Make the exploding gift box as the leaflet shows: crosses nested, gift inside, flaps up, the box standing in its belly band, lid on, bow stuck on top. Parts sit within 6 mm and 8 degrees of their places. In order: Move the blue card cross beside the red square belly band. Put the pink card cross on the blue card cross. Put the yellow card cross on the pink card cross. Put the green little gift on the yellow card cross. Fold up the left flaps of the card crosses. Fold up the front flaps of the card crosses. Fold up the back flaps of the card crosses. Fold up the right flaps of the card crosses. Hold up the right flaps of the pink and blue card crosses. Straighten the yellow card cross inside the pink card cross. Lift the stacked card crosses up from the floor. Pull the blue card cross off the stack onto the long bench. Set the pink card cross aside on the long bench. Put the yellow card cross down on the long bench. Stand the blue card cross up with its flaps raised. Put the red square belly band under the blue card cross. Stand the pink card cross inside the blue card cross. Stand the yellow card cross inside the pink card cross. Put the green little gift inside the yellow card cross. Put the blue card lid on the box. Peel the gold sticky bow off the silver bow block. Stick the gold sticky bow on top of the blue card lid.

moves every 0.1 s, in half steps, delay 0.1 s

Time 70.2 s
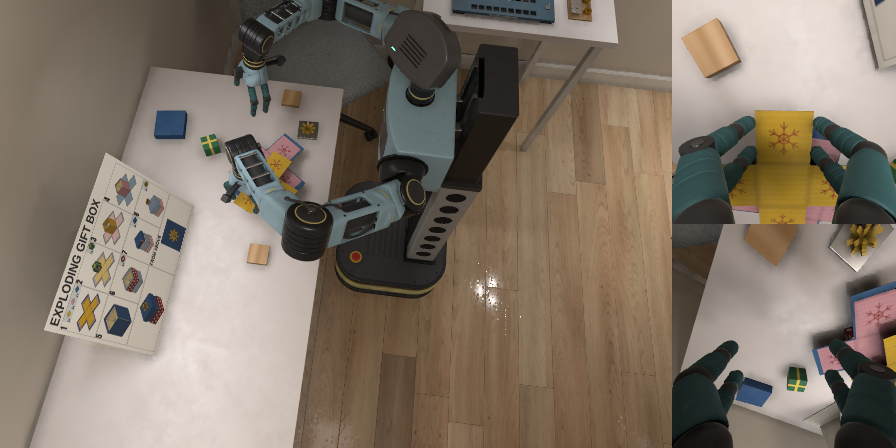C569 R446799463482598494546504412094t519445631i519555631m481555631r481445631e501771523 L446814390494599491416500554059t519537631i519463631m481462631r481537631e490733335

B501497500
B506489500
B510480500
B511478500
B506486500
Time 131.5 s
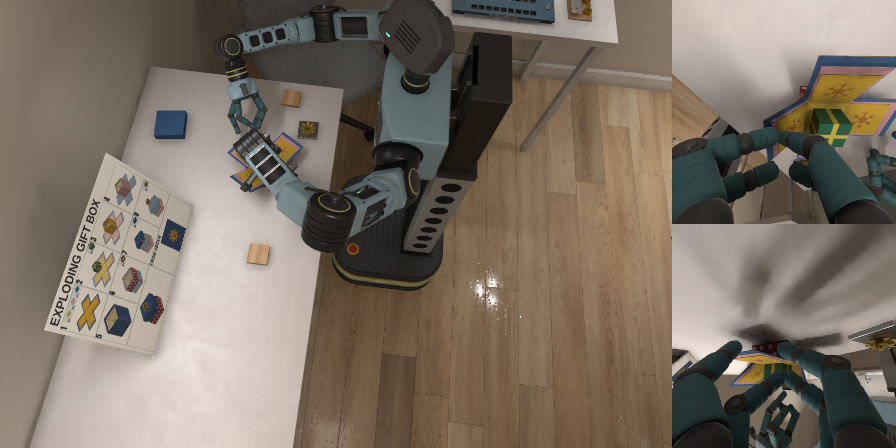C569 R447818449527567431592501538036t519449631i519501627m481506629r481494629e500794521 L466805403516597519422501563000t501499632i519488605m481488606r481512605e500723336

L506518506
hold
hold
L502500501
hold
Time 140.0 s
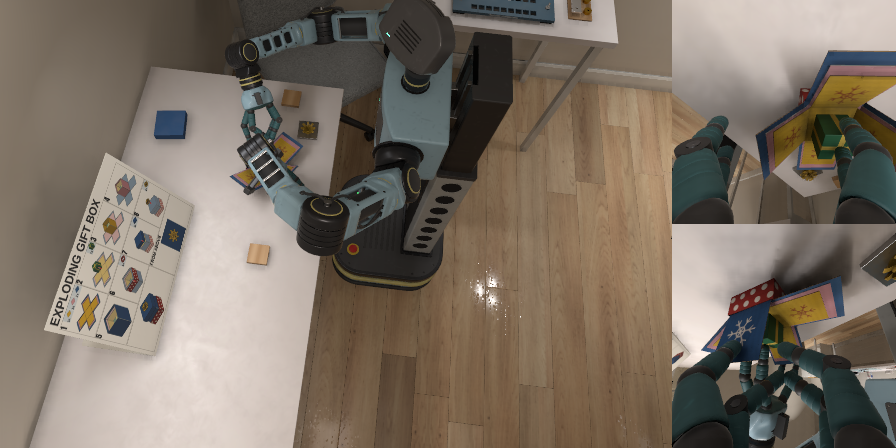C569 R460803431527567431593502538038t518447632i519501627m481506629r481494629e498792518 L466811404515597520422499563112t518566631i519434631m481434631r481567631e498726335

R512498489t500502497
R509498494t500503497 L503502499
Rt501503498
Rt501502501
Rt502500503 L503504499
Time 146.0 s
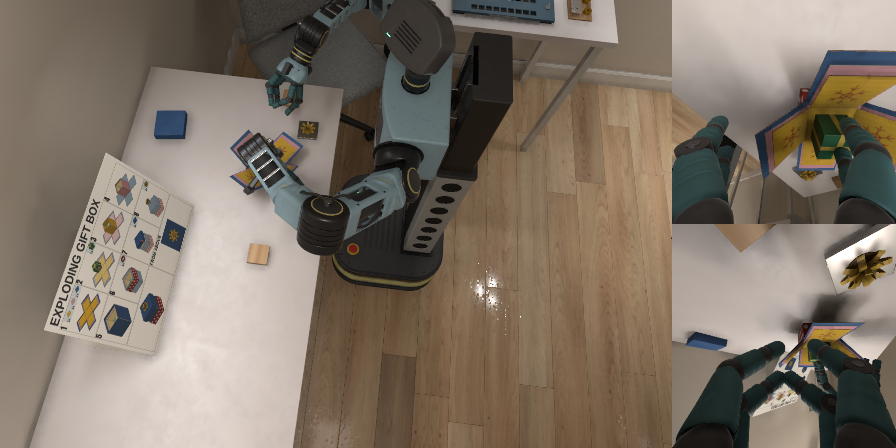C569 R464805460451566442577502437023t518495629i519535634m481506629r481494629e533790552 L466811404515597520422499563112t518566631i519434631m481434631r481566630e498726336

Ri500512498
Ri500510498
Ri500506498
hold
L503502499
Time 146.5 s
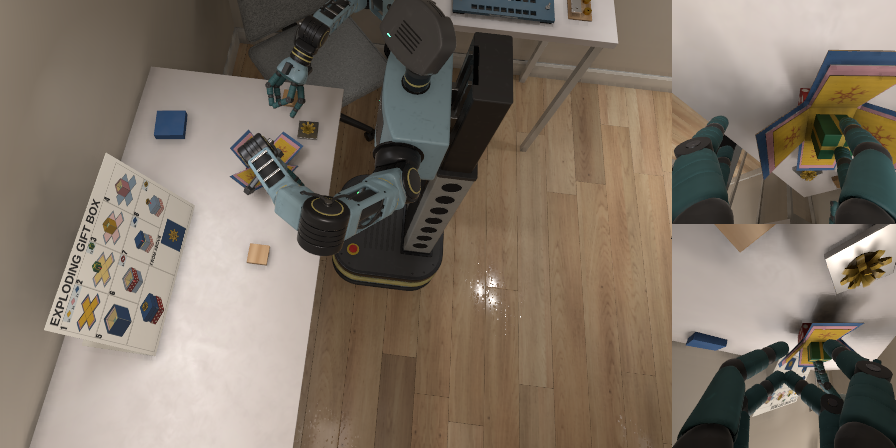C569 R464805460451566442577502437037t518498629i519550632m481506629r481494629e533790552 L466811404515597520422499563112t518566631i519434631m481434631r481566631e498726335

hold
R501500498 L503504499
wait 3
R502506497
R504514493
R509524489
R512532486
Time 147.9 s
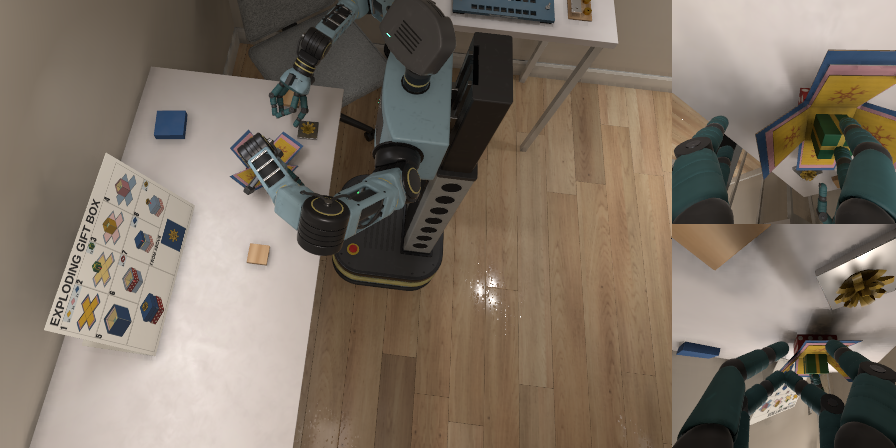C569 R466813457451566442577502437038t518498629i519551631m481506629r481494629e534794551 L466811404515597520422499563112t518566631i519434631m481434631r481566631e498726335

R490528482
R492520487
R494514491
hold
hold
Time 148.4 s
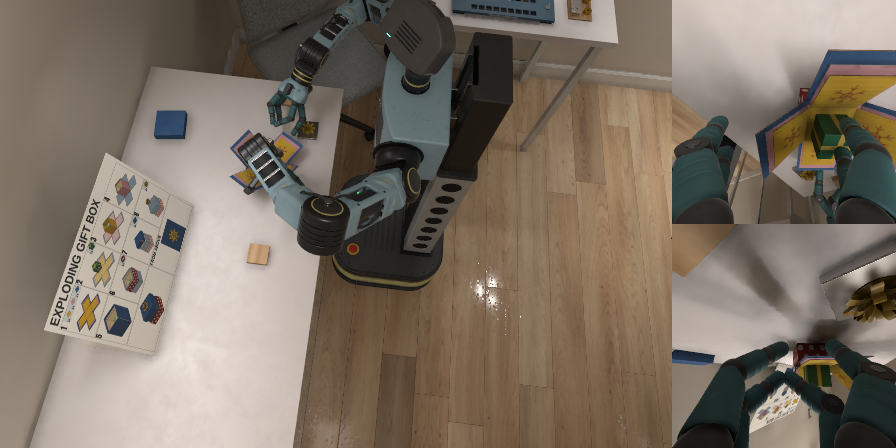C569 R464819454452566442577502437038t518498629i519551631m481506629r481494629e532798548 L466811404515597520422499563112t518566631i519434631m481434631r481566631e498726335

hold
R500500500
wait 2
R499504497
R496508492
R493514486 Lr500495501
R492518480
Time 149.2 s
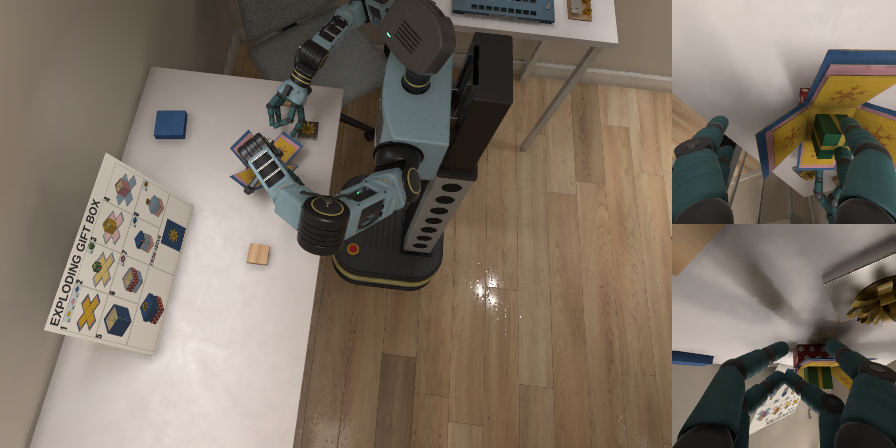C569 R463820453451566442577502437038t518498629i519551631m481506629r481494629e532799547 L466811404515597520422499563112t518566631i519434631m481434631r481566631e498726335

R490518479
R489516481 L501502498
R491504485
R494490491
R499478494 L503504499r500495502
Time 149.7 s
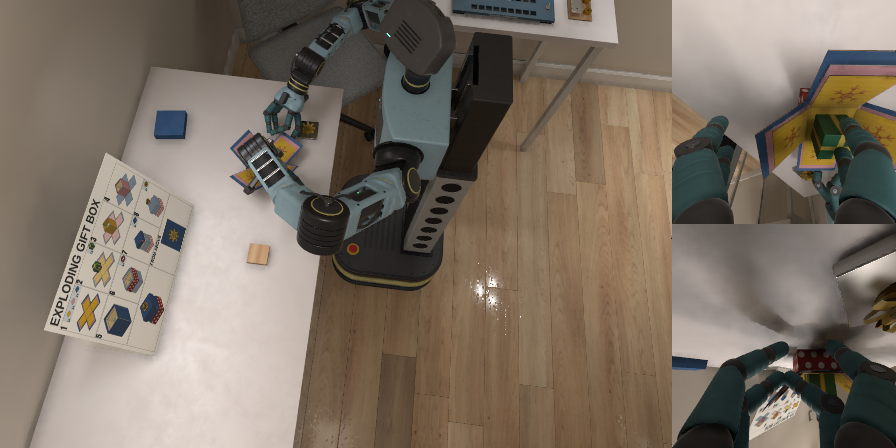C569 R461823449452566442577501437038t518498629i519551631m481506629r481494629e529802543 L466811404515597520422499563112t518566631i519434631m481434631r481566631e498726336

R501470496
R501468496
R501464496
R499464494 Lr500495502
R498464492i500501500
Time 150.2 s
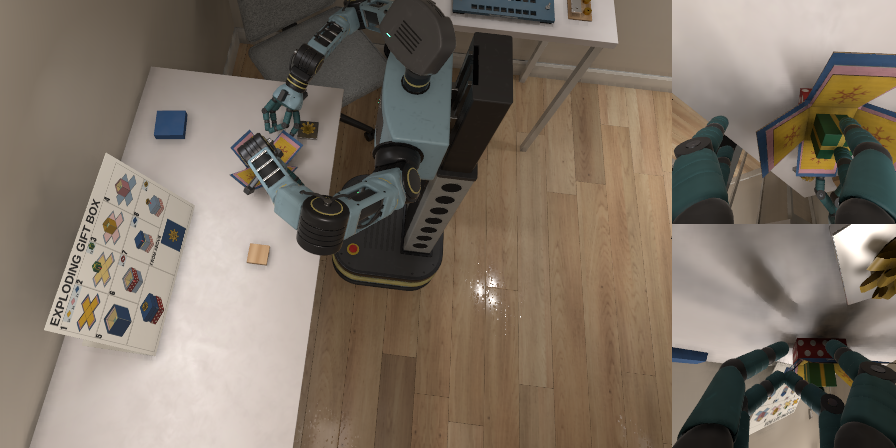C569 R460818448451566442577502437038t518498629i519551631m481506629r481494629e526801543 L466811404516597520422499563112t518566631i519434631m481434631r481565631e498726336

R496466488 Lr500496502
R494468487
R491470485 L503504499r500496502
R490470482
R490472482
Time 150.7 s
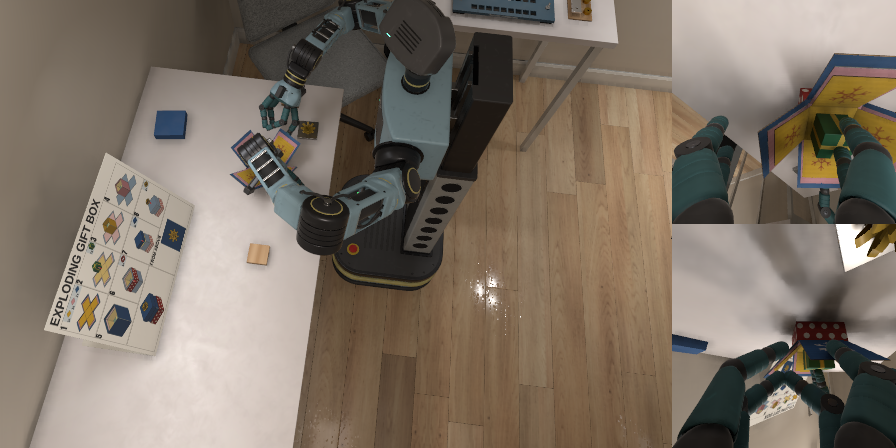C569 R459811446451566442577502437038t518498629i519552631m481506629r481494629e522800540 L466811404516597520422500563112t518566631i519434631m481434631r481565631e498726336

R492474480i500499500 Lr500496502
R489476481
R487476480
R485478478 Lr500497501
R485482476 L501502498
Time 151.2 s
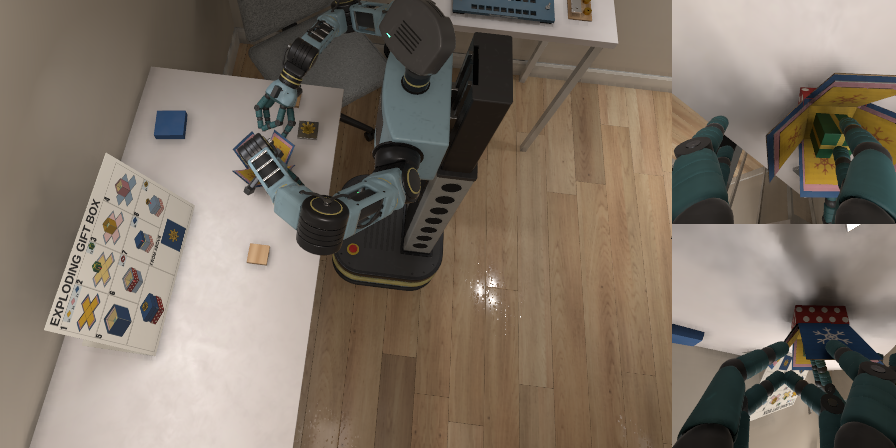C569 R457806442452566442578502437038t518498629i519551631m481506629r481494629e516799536 L466812404516597520422500563112t518566631i519434631m481434631r481565632e498726336

R483482472
R478486469i500499501
R473488468 L506514502t500500501r500485507
R472490470i500498502 L511516505t498498502r500474513
R475494476i500495503 L512514508t497495503r500467516
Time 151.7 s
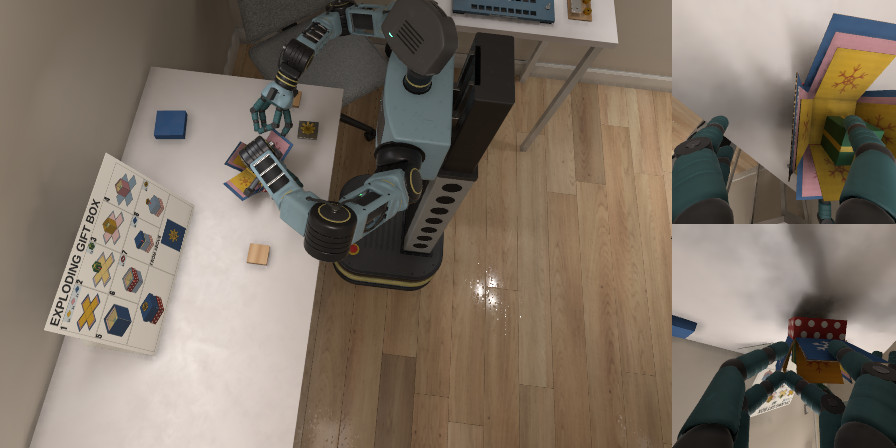C569 R455803438453566442579503439041t518498629i519554630m481506629r481494629e511798532 L465809403510596525420493560112t521570629i519434631m481434631r481586620e501727332

R477498480i500492504 L512516508t497491504r500461518
Ri500489503 L513514506t496490504r500454519
Ri500488502 L514508504t496493502r500450519
R496492495i500489501 L519512503r500445519
Ri500494499 L515514503t495496501r500441517
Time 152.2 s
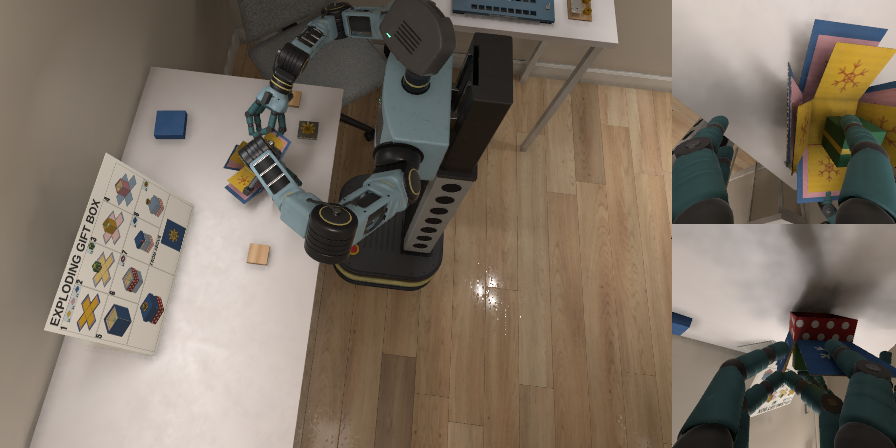C569 R452803435452566441579503439037t518498629i519550633m481506629r481494629e509799529 L465807404509596526420492559112t521566631i519434631m481434631r481587619e502727332

Ri500500498 L513512502t495497501r500438516
Ri500505496 L515514503r500439512
Ri500508496 Lt496501500
Ri500511496 Lt497503499r500446509
Ri500508499 Lt499504499
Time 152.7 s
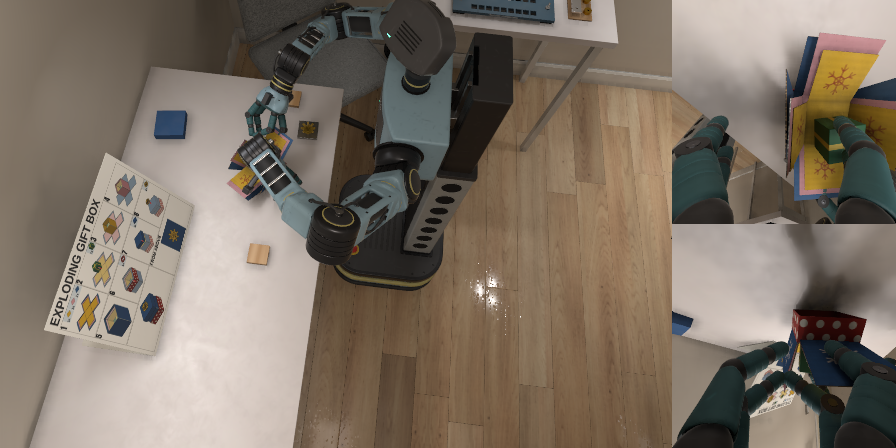C569 R452803435452566442579504439039t518498629i519553629m481506629r481494629e509799529 L465805404510596526420492559110t517561633i519434631m481434631r481569629e503726331

Ri500499503 Lt502504499
Lt503503499r500455505
Ri500493505 Lr500460504
Ri500486506m500493497 Lr500481500
Rm500494498 Lr500494501
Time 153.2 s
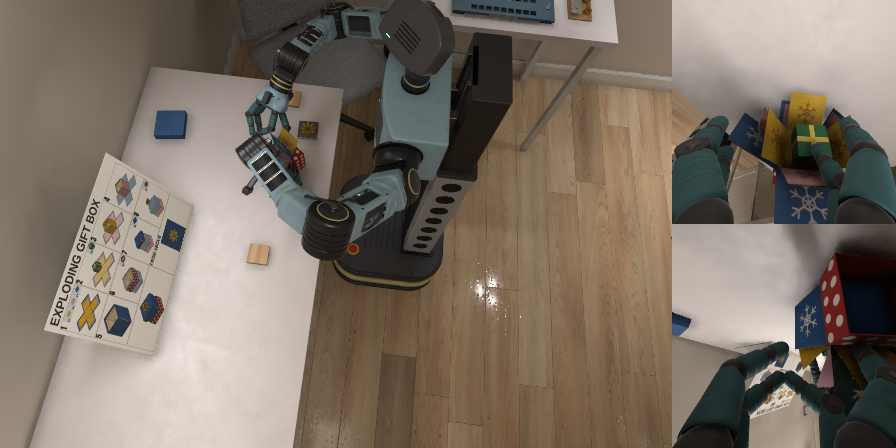C569 R452802435454567441580503440061t518498629i519575624m481506629r481494629e508798530 L465807403514596523420498560112t518566631i519434631m481434631r481537637e500726333

Ri500482507m500495498 Lr500504501
Lr500514500
Lr500523499
L506502509r500529496
L507504512r500540495
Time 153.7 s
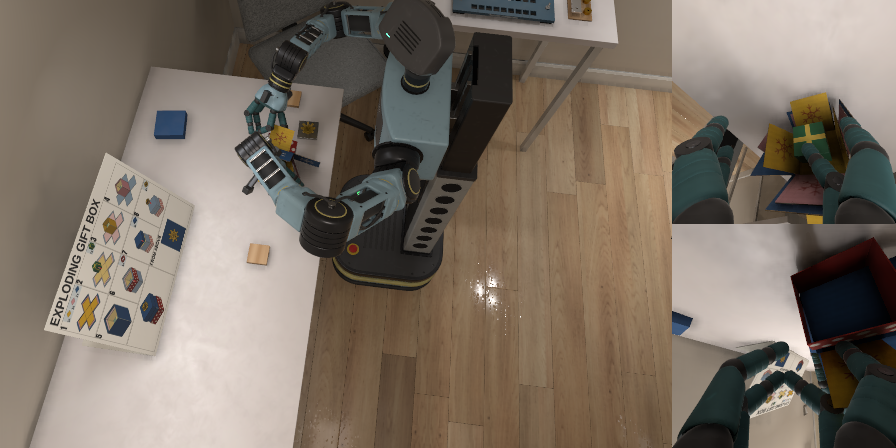C569 R451802436454567441580503440044t518498629i519557630m481506629r481494629e508798530 L466807403516597520421500561112t518566631i519434631m481434631r481526637e500726334

Rm500493497 Lr500547491
Rm500491495 L502504511r500550487
Rt501500500m500490494 Lr500550482
Rm500491495 Lr500549479
Rt501503498m500495497 L506500516t500496501r500549476
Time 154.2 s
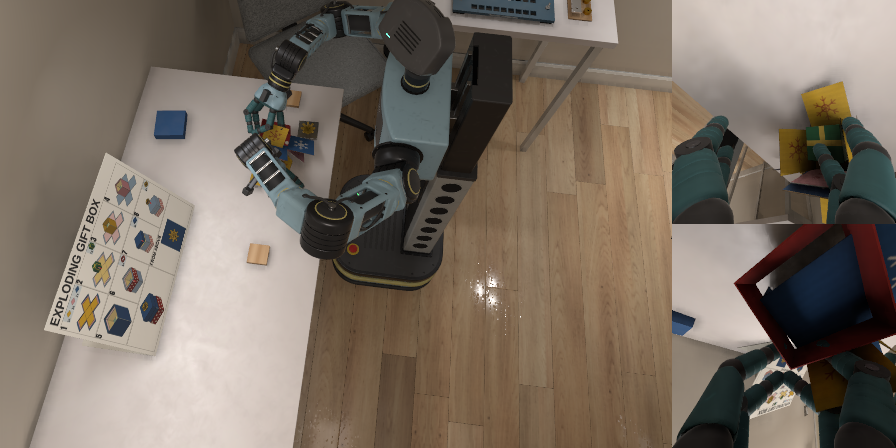C569 R451802436454567442580503440030t518496629i519542631m481505628r481493629e508797530 L466808402516596521421501561112t519569630i519434631m481434631r481545637e500726334

Rt500501499m500496498 L506502513t500498501r500537478
hold
Rm500496498 Lr500508494
Ri500501500 L506502506r500501500
Rt500500501 Lr500493506
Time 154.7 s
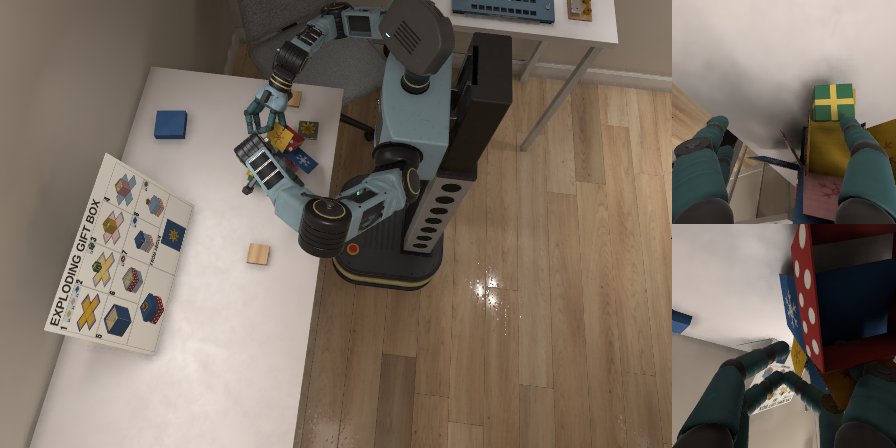C569 R451802435453565441579502439045t519498628i519559630m481506628r481493629e508798529 L466808404517596521421501562112t519566631i519434631m481434631r481593614e499726335

Lr500481513
Ri500500501 L503502499r500477514
Lr500480511
L502502501
L502502501r500492503
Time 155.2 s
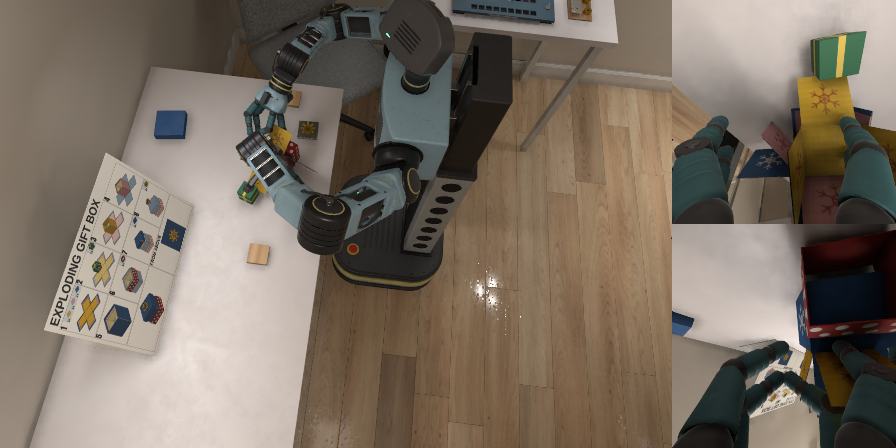C569 R451802434452566442577502437045t519498629i519558630m481506628r481493629e508798528 L466809404516597519422501563112t519566631i519434631m481434631r481573628e499725336

Lr500495502
L502502501r500496501
L503502499r500497501
Ri500501500 L503504499
Lr500498501
